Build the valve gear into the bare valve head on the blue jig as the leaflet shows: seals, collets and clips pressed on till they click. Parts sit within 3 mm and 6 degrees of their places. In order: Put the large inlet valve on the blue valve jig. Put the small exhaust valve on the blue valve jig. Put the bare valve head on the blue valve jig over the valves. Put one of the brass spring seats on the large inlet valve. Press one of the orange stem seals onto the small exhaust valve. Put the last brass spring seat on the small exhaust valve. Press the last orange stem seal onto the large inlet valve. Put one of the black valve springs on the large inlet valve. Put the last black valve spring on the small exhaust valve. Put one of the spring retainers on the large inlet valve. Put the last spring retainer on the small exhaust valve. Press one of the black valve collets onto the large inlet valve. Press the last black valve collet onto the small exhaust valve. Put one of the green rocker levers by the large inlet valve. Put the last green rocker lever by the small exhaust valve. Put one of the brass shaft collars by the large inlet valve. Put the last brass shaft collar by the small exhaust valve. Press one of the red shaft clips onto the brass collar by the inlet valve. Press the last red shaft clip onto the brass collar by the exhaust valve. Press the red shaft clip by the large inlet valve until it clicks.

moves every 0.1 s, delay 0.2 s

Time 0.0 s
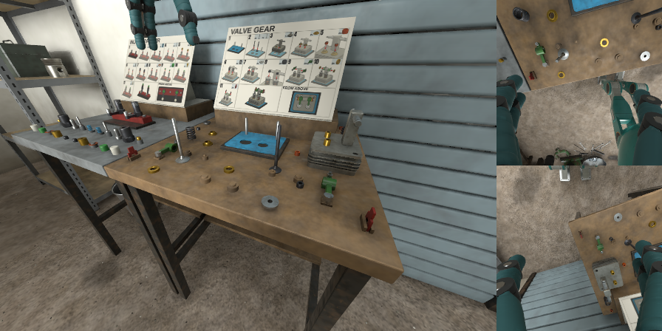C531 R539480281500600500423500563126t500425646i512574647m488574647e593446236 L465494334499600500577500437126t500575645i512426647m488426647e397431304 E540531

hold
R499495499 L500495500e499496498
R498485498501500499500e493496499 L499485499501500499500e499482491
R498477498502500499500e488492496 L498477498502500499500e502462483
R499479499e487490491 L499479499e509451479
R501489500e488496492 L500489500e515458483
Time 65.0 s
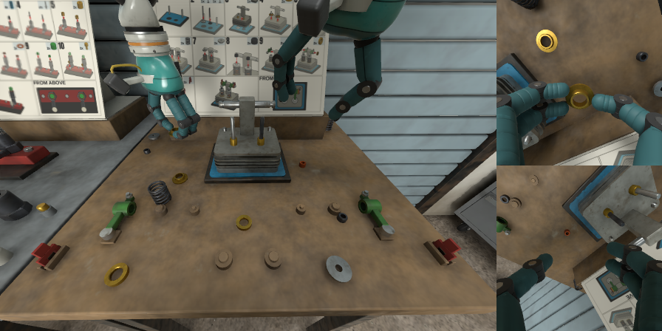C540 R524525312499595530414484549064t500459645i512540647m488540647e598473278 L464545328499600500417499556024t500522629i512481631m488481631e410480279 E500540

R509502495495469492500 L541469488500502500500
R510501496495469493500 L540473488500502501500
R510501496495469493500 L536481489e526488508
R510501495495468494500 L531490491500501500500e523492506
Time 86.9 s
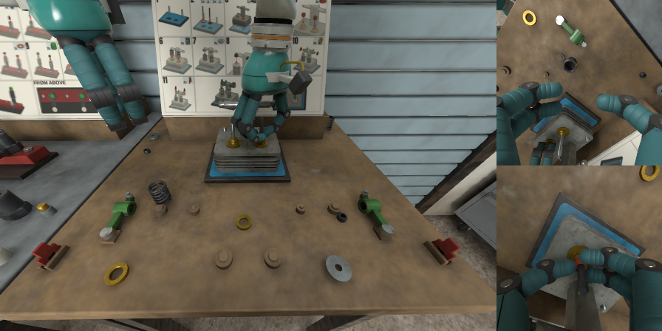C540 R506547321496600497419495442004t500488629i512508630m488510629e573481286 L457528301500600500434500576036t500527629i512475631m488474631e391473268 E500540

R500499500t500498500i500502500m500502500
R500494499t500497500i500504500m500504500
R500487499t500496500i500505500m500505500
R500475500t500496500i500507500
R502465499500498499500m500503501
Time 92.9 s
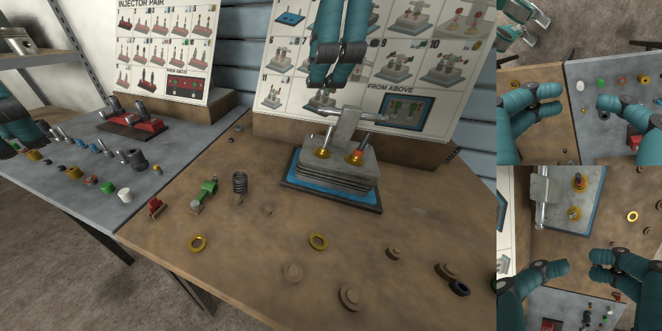C540 R528520309503600506488506401020t500481629i512518630m488518630e603463296 L438528285500600500415500553036t500527629i512475631m488474631e384473234 E483540

R552515493500503500500
R551515493500503500500
R552516494499503500500
R552516495499502500500
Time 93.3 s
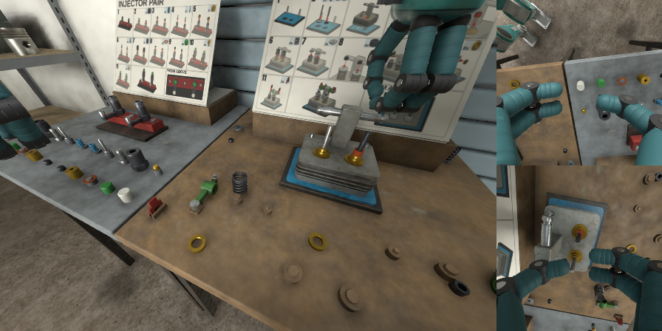C540 R551526306503600506484507402020t500481629i512518630m488518630e623459280 L438528285500600500415500553036t500527629i512475631m488474631e384473234 E483540

R552517496500502500500
R551517497501503501500
R551517498500503501500
R552517499500503500500
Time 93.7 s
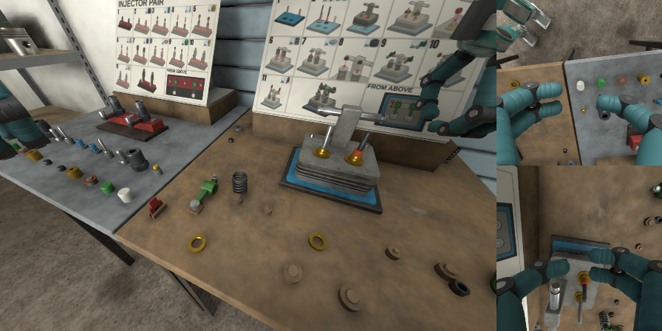C540 R573533304503600506481506402020t500481629i512518630m488518630e634451262 L438528285500600500415500553036t500527629i512475631m488474631e383473234 E483540

R552517502
R551516505500502500500
R549516511500502500500
R545515520500502500500
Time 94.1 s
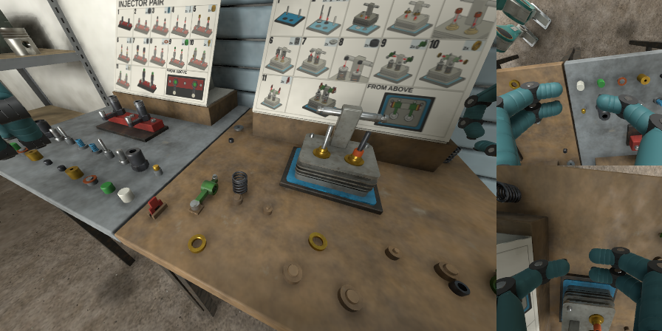C540 R596541305502600506477506403020t500481629i512518630m488518630e636443252 L438528285500600500415500553036t500527629i512475631m488474631e384473234 E483540

R536512530
R526509537
R519506541
R517505542
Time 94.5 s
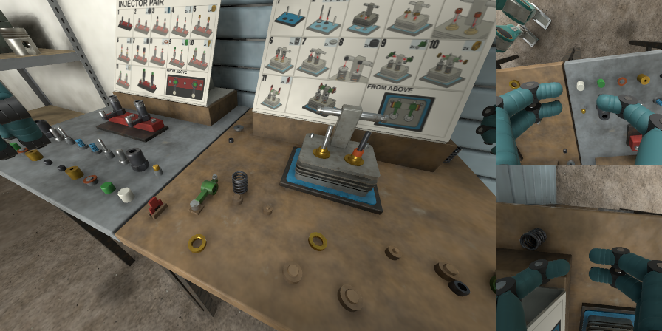C540 R615547317502600505475505403020t500481629i512518630m488518630e636448255 L438528285500600500415500553036t500527629i512475631m488474631e383473234 E483540

R517505542501501500500e492521525 Le500500500
R516505541
R515506539
R513509535
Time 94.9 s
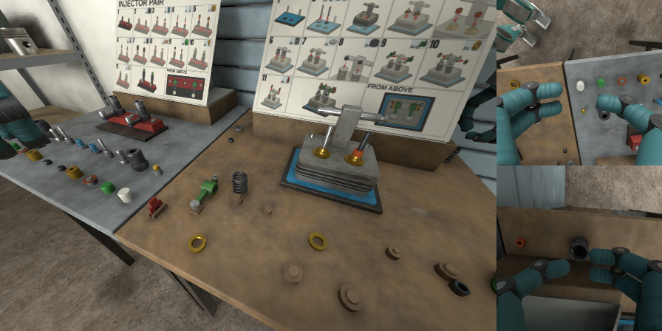C540 R621549333502600505474505404020t500481629i512518630m488518630e633458266 L438528285500600500415500553036t500527629i512475631m488474631e383473234 E483540

R509511530
R505513523
R503515518
R502515514
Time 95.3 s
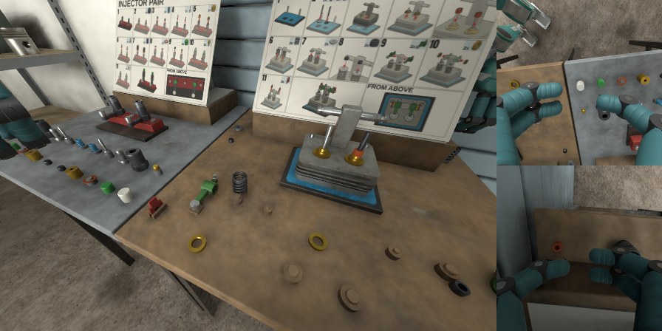C540 R626553347502600505474505404020t500481629i512518630m488518630e627468276 L438528285500600500415500553036t500527629i512475631m488474631e384473234 E483540

R501512509
R501508504
hold
R500501500
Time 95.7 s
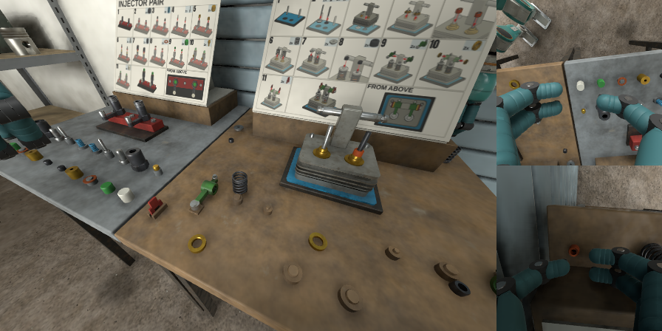C540 R626559352502600505474506404020t500481629i512518630m488518630e624473280 L438528285500600500415500553036t500527629i512475631m488474631e384473234 E483540

hold
hold
R501501501501497500500
R501504502501495499500
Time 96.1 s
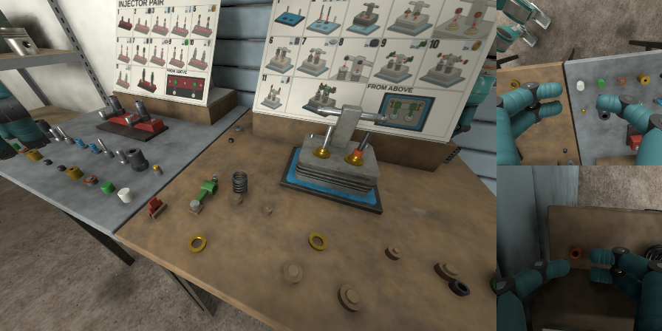C540 R626560352503600506474506404020t500481629i512518630m488518630e624473280 L438528285500600500415500553036t500527629i512475631m488474631e384473234 E483540

R502508504502494499500
R502511505502493499500
R502512504501495499500
R500512502t500506500i500496500m500496500
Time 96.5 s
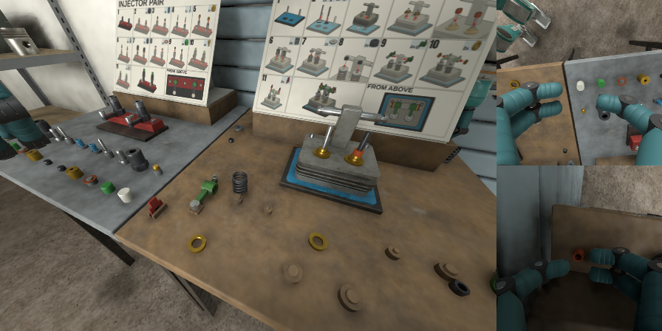C540 R627563354503600508483508402020t500481629i512518630m488518630e623475280 L438528285500600500415500553036t500527629i512475631m488474631e384473234 E483540

R501509502501499500500i500495500m500495500
R500506501t500506500m500495500
R500502500i500495500m500495500
Rt500503500i500495500m500495500
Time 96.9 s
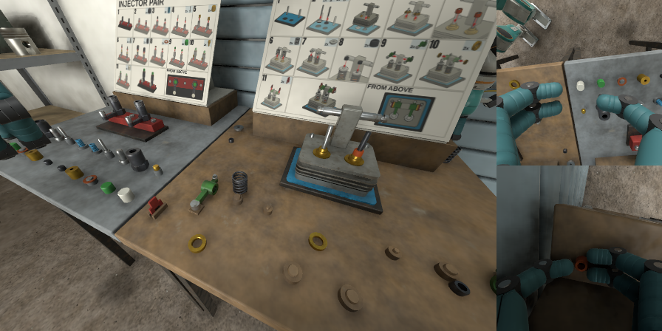C540 R627566355503600509485509402010t500487629i512514630m488514630e622478281 L438528285500600500415500553036t500527629i512475631m488474631e384473234 E483540

Rt500501500m500495500
Rt500499499i500500499m500500499
Rt500502498i500499499m500499499
Rt500505496i500497498m500497498
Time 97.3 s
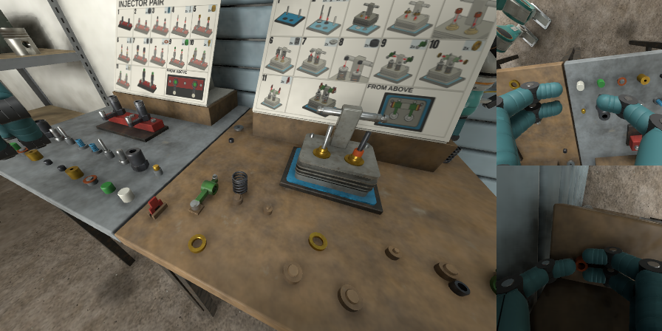C540 R627566355503600509485509402007t500487630i512511631m488511631e622478281 L438528285500600500415500553036t500527629i512475631m488474631e384473234 E483540

R500498500i500496498m500496498
R499494499t500505497i500495498m500495498
R499489497
R499486495
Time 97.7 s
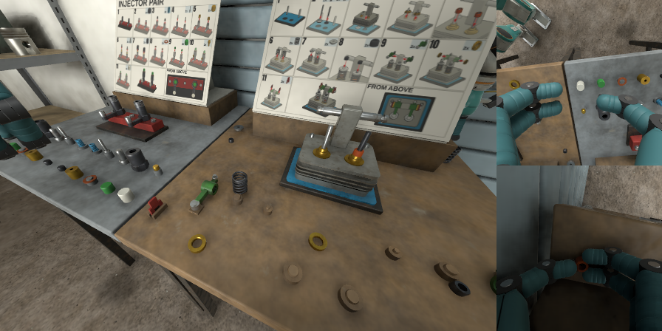C540 R627565354503600509485509402005t500489628i512511630m488510630e622477281 L438528285500600500415500553036t500527629i512475631m488474631e384473234 E483540

R499487495
R499491496i500495498
hold
hold
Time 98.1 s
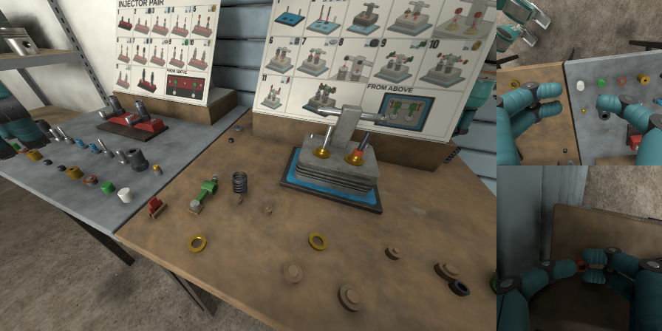C540 R627560353503600509485510402004t500489628i512511630m488510630e625473278 L438528285500600500415500553036t500527629i512475631m488474631e384473234 E483540

R499500500
hold
R500499500
R500497497500502500500
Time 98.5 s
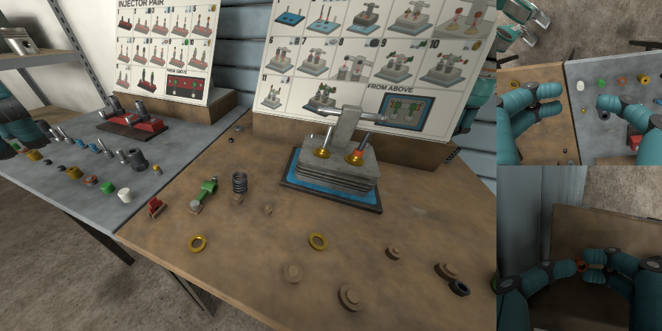C540 R627560352503600509485509402004t500489628i512511630m488510630e625473278 L438528285500600500415500553036t500527629i512475631m488474631e384473234 E483540

R499493494499503500500
R499488489498505501500e505485494
R497483485498507501500t500505499i500495497m500495497
R496482482499507501500
